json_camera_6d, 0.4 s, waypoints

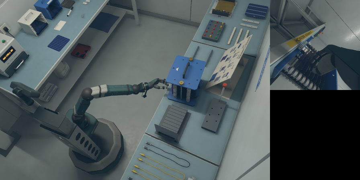R 238 -31 1721, 90 28 -34, 41 -81 41, 10, tips 15 35 125, 23 59 125, 6 59 125. Base. Camera 1564, -16 -51 -85
{"arm": {"position": [0.238, -0.031, 1.721], "rotation": [0.160, 0.510, 0.845, 0.411, -0.813, 0.413], "gripper": 0.010, "thumb": [0.015, 0.035, 0.125], "index": [0.023, 0.059, 0.125], "middle": [0.006, 0.059, 0.125]}, "base": [0.000, 0.000, 0.000]}

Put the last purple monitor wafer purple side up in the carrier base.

{"arm": {"position": [0.238, -0.031, 1.721], "rotation": [0.160, 0.510, 0.845, 0.409, -0.813, 0.413], "gripper": 0.009, "thumb": [0.015, 0.035, 0.125], "index": [0.023, 0.059, 0.125], "middle": [0.006, 0.059, 0.125]}, "base": [-0.123, 0.000, -0.002]}
